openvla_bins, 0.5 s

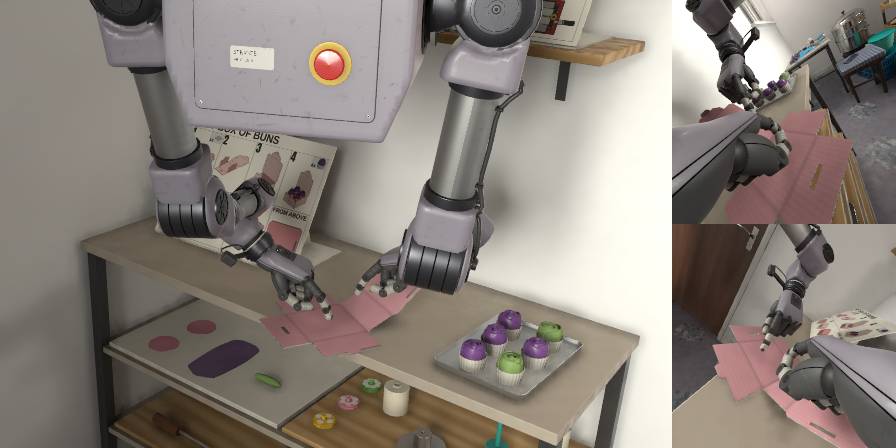R 101 147 1541, -17 89 43, -84 -36 41, 0, tips 33 78 94, 26 110 122, 5 40 64, -11 38 58, -27 36 55. L -73 173 1581, 13 93 33, -97 6 22, 0, tips 33 -78 95, 26 -110 121, 5 -40 63, -11 -38 58, -27 -36 55. Base. Camera 764, 4 -93 -36

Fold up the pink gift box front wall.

128 128 128 128 128 128 0 128 128 128 128 128 128 128 128 128 128 128 128 128 128 128 128 128 128 128 128 128 0 128 128 128 128 128 128 128 128 128 128 128 128 128 128 128 130 195 106
